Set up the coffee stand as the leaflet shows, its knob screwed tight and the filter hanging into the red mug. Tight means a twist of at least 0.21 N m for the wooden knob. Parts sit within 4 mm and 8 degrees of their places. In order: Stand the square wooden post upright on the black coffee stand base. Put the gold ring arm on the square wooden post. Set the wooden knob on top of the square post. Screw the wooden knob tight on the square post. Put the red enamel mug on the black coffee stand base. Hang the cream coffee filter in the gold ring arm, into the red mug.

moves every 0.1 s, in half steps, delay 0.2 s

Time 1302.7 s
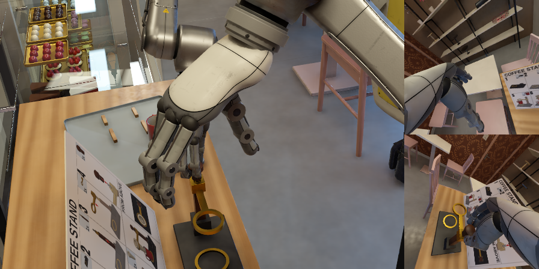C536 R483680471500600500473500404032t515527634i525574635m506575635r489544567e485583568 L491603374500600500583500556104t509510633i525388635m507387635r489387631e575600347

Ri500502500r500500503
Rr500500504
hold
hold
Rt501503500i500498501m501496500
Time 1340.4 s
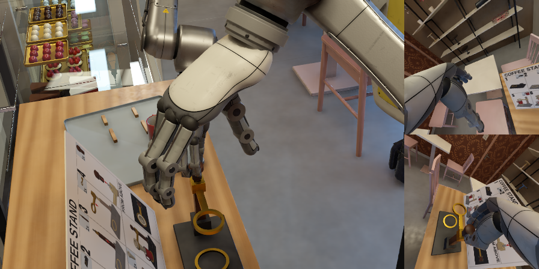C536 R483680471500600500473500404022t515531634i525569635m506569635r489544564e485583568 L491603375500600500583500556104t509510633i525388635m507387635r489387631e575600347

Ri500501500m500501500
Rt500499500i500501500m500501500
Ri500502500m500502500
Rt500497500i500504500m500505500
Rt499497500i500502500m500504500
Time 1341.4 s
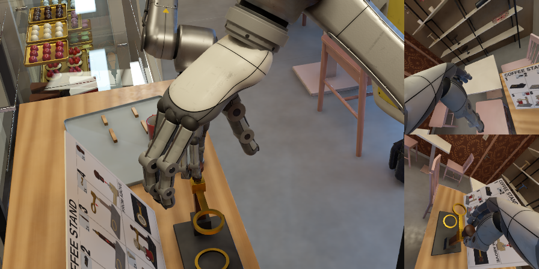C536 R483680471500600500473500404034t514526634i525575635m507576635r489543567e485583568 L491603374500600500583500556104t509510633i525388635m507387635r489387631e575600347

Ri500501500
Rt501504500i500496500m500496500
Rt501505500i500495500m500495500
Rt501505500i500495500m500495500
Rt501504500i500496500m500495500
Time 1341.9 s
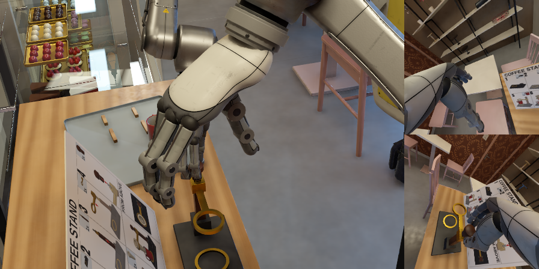C536 R483680471500600500473500404032t515527634i525574636m507575636r489543571e485583568 L491603374500600500583500556104t509510633i525388635m507387635r489387631e575600347

Rt500502499i500499499m500499499
Rt501510497i500496498m499496498r500501498
Rt502519494i499492497m499492496r500500497
Rt502522493i499490497m499490496r500500497
Rt502521493r500500497
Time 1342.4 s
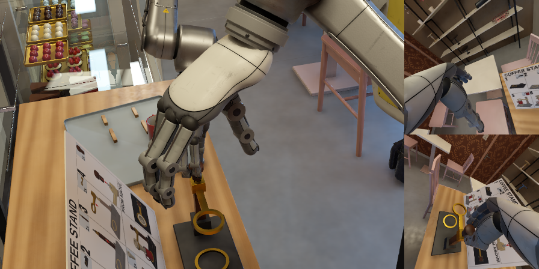C536 R483680471500600500473500404024t515531634i526570635m507570635r489544570e485583568 L491603375500600500583500556104t509510633i525388635m507387635r489387631e575600347

Rt501521493i498489497r500500497
Rt501521493r500500497
Rt501521493r500501497
Rt501521493m500491497r500501497
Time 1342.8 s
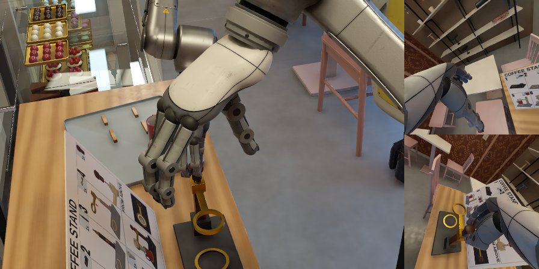C536 R483680471500600500473500404022t516532633i526569634m506569634r489544566e485583568 L491603375500600500583500556104t509510633i525388635m507387635r489387631e575600347

Rt500511497i499495498m500495498r500500499
Rt500501500i501500500m500501500r500499502
Rt500499500i500501500
Ri500501500m500501500
Rt500500499m500501500
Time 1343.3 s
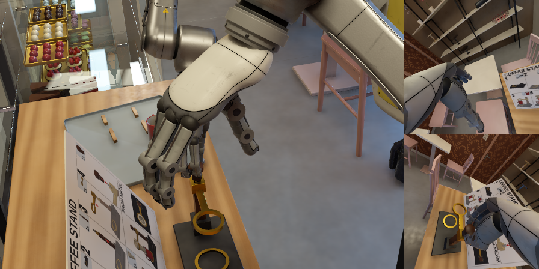C536 R483680471500600500473500404025t515530634i526570635m506571635r489543565e485583568 L491603374500600500583500556104t509510633i525388635m507387635r489387631e575600347

Rt500500499i500501500m500501500
Rt500497500i500504500m500504500
Ri500503500m500503500
hold
Rt500498500i500502500m500501500r500500502
Rm500502500r500500504
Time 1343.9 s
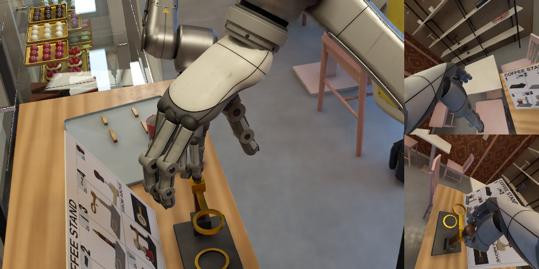C536 R483680471500600500473500404032t515526634i526574635m506574635r489543565e485583568 L491603374500600500583500556104t509510633i525388635m507387635r489387631e575600347

Rt500499501i500502501r500500504
Rr500500503
Rm501501501r500500502
Rt500503500i500497500m501498501r500500502
Rt501506500i500494500m500496501
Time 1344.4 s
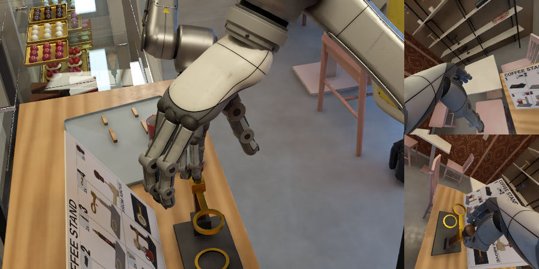C536 R483680471500600500473500404035t514525634i526576636m507577635r489543570e485583568 L491603374500600500583500556104t509510633i525388635m507387635r489387631e575600347

Ri500494500m500495500
Rt501505500i500495500m500494500
Rt500505499i500498499m500498499r500500499
Rt501513496i499495498m500495497r500500497
Rt502520493i498492497m499492496
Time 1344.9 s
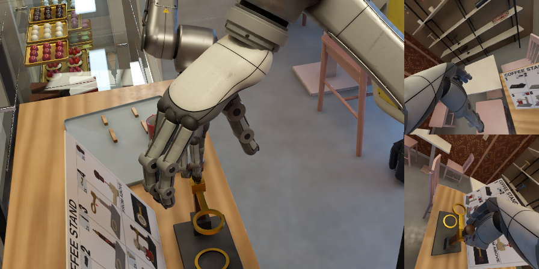C536 R483680471500600500473500404025t515530635i526570636m507571636r489543571e485583568 L491603375500600500583500556104t509510633i525388635m507387635r489387631e575600347

Rt501518494m500493497r500500497
Rt501519494i499491497m500492497r500500497
Rt501520494i499490497r500500497
Rt502522493i499489497m499490497r500500497
Rt501522493r500501497
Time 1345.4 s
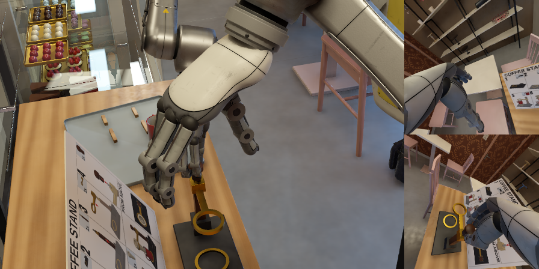C536 R483680471500600500473500404022t516532634i525570635m507570634r489543567e485583568 L491603375500600500583500556104t509510633i525388635m507387635r489387631e575600347

Rt501521493r500501497
Rt501511497i499495498m500495498r500500499
Rt500501500i500501500m501500500r500499502
Rt500499500m501501500
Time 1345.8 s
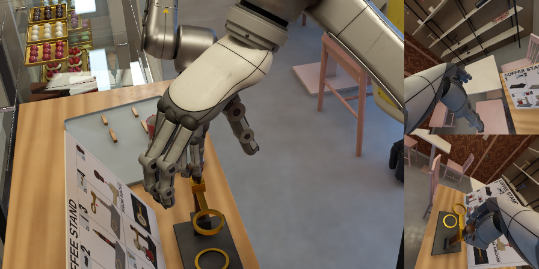C536 R483680471500600500473500404023t515531634i526570635m506570635r489544564e485583568 L491603375500600500583500556104t509510633i525388635m507387635r489387631e575600347

Ri500501500m500501500
Ri500501500m500501500
Rt500500499i500502500m500502500
Rt500497499i500504500m500505499
Rt499496500
Rm500502500
Ri500502500r500500502
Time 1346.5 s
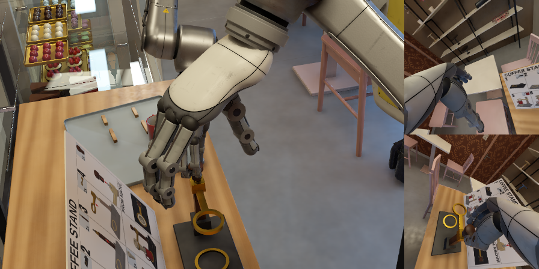C536 R483680471500600500473500404030t515528633i526573635m507574634r489543565e485583568 L491603374500600500583500556104t509510633i525388635m507387635r489387631e575600347

Rm500500501r500500504
Rr500500504
Rm500501500r500500503
Ri500501500r500500502
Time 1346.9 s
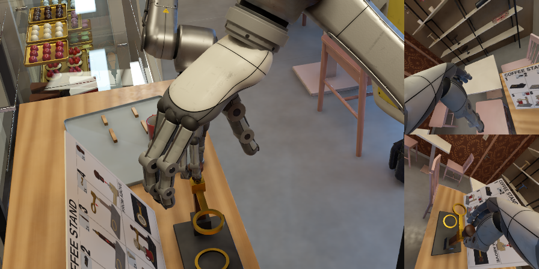C536 R483680471500600500473500404035t514525634i526576635m507576635r489543568e485583568 L491603374500600500583500556104t509510633i525388635m507387635r489387631e575600347

Rt500503500i500498500m500497500r500500502
Rt501505500i500496500m500496500
Rm500496500
Rt501504500i500496500m500495500
Rt500499500i500496500
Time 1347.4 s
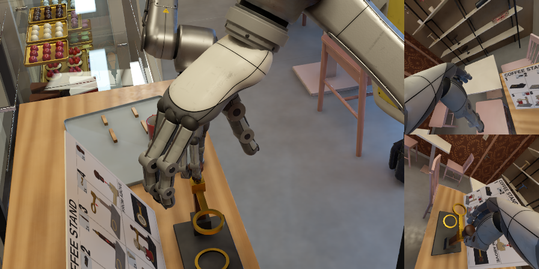C536 R483680471500600500473500404028t515529634i526573635m507573635r489543572e485583568 L491603374500600500583500556104t509510633i525388635m507387635r489387631e575600347

Rt500503499i499500500m500499499
Rt501512497i499497499m500496498r500500497
Rt501514497i499497499
Rt500509498i500498499m500497499r500500497
Rt500510497i500496499m500496498r500500497
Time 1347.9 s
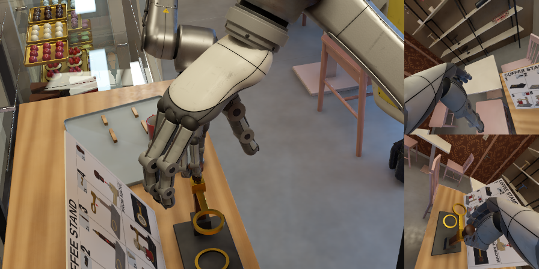C536 R483680471500600500473500404024t515531634i525570635m507571635r489543570e485583568 L491603374500600500583500556104t509510633i525388635m507387635r489387631e575600347

Rt501512497i499495499m500494498r500500497
Rt501514496i499494499r500500497
Rt501515496i499493498m500492498r500500497
Rt500508498i500497499m500496499r500500499
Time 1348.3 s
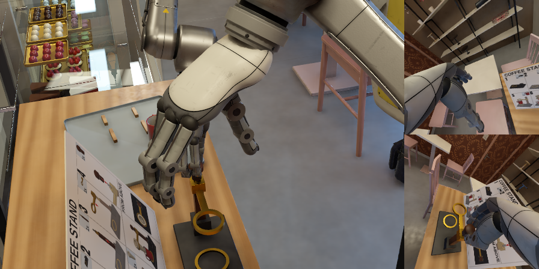C536 R483680471500600500473500404023t515532634i525570635m507570635r489543566e485583568 L491603375500600500583500556104t509510633i525388635m507387635r489387631e575600347

Rt500500499i500501500m500501500r500500502
Rt500499500
Ri500501500m500501500
Rt500499500i500501500m500501500
Ri500502500m500502500
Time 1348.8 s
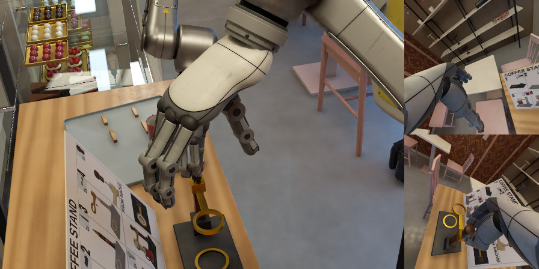C536 R483680471500600500473500404027t515529634i525571635m507572635r489543567e485583568 L491603374500600500583500556104t509510633i525388635m507387635r489387631e575600347

Rt500498500i500503500m500504500
Rm500503500
hold
Rt500498500i500502500r500500502
Rm500501500r500500503
Rt500498500r500500503
Ri500501500r500500502
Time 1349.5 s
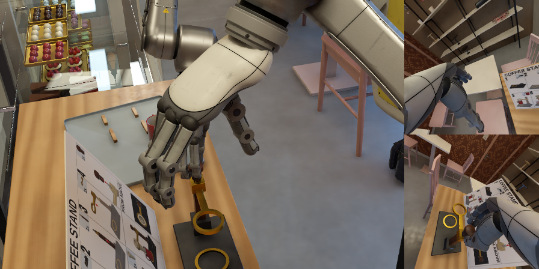C536 R483680471500600500473500404032t515527634i526574635m507575635r489543567e485583568 L491603374500600500583500556104t509510633i525388635m507387635r489387631e575600347

Rr500500502
Rt500502501i500498501m500497501
Rt501503501i500497501m500496501
Rt501504500i500496500m500495500
Rt501505500i500494500m500495500
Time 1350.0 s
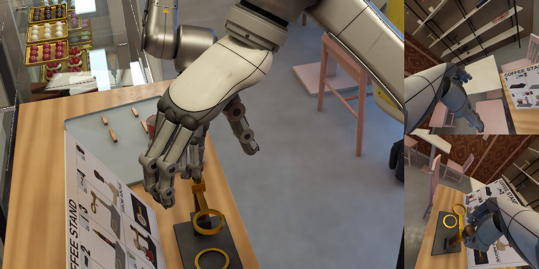C536 R483680471500600500473500404031t515527634i526574636m507574636r489543571e485583568 L491603374500600500583500556104t509510633i525388635m507387635r489387631e575600347

Rt500503499i500498499m500498499
Rt501510498i499495499m500495498r500500498
Rt501518495i499493498m499492497r500500497
Rt502520494i499491497m499491496r500500497
Rt502520494i499490497m499490496r500500497
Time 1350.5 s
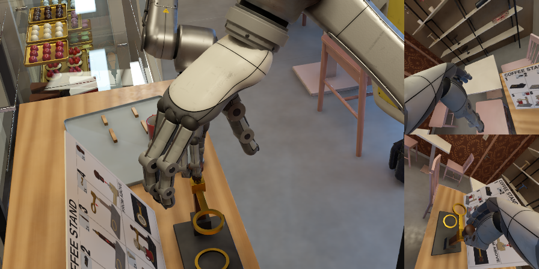C536 R483680471500600500473500404025t515530634i525570635m507571635r489543571e485583568 L491603375500600500583500556104t509510633i525388635m507387635r489387631e575600347

Rt501515496i499493498m500492497r500500497
Rt501514496r500500497
Rt501514496m500493498r500500497
Rt500514496r500501497
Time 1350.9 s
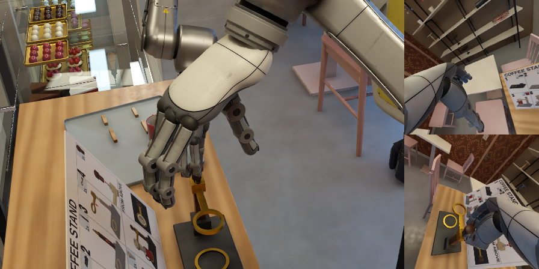C536 R483680471500600500473500404022t515531634i526569635m506570635r489543566e485583568 L491603375500600500583500556104t509510633i525388635m507387635r489387631e575600347

Rt500507498i500497499m500497499r500500499
Rt500501500i501500500m500500499r500500502
Rt500499500i500501500m500501500
hold
Ri499501500m500501500
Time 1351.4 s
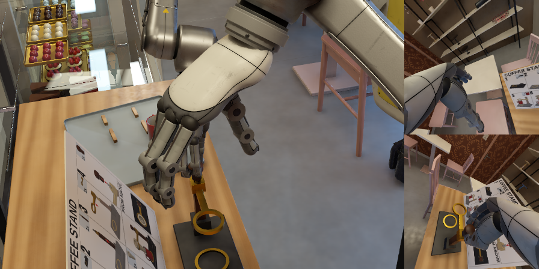C536 R483680471500600500473500404024t515530634i526570635m506570635r489543565e485583568 L491603374500600500583500556104t509510633i525388635m507387635r489387631e575600347

Rt500499500i500502500m500501500
Rt499496500i500504500m500505500
Rm500504500
hold
Ri500502500m500501500r500500503
Rm500501500r500500504
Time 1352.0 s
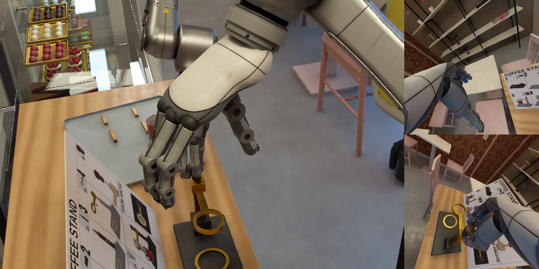C536 R483680471500600500473500404033t514526634i526574635m506575635r489544566e485583568 L491603374500600500583500556104t509510633i525388635m507387635r489387631e575600347

Ri500502500r500500504
hold
hold
Rt501504500i500498500m500497500r500500501
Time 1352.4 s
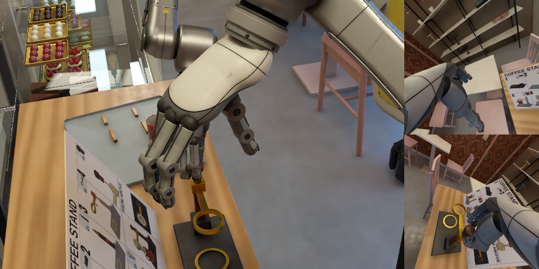C536 R483680471500600500473500404035t514525634i526576635m506576635r489543570e485583568 L491603375500600500583500556104t509510633i525388635m507387635r489387631e575600347

Rt501505500i500496500m500495500
hold
Rt501504500i500497500m500495500
Rt500499500i500497500
Ri500497500
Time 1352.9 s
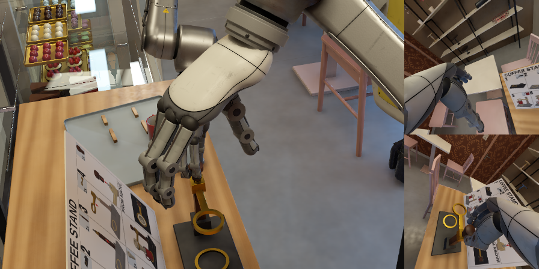C536 R483680471500600500473500404028t515529634i526573635m506572635r489543571e485583568 L491603375500600500583500556104t509510633i525388635m507387635r489387631e575600347

Rt500504499i499500500
Rt501511497i499498499m500496498r500500497
Rt501512497m500495498
Rt501511498i500497499r500500497
Rt501512497i500496499m500493497r500500497
Rt500506499i500498500m500497499r500500499
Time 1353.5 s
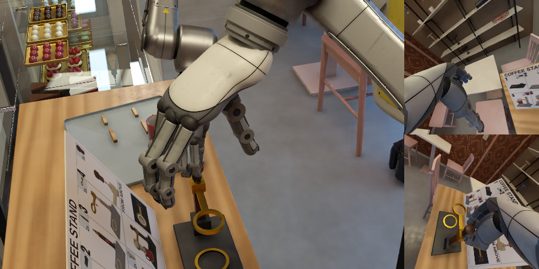C536 R483680471500600500473500404023t515531634i525570635m506570635r489544569e485583568 L491603375500600500583500556104t509510633i525388635m507387635r489387631e575600347

Rt500499500i499500500m499500500r500500501
Ri500501500m500501500r500500502
Rt500499500i500501500m500501500
Ri500502500m500501500
Rt500499500i500502500m500502500
Rt500497500i500503500m500503500
Rt500497499i500501500
Rt500498500i500501500m500502500
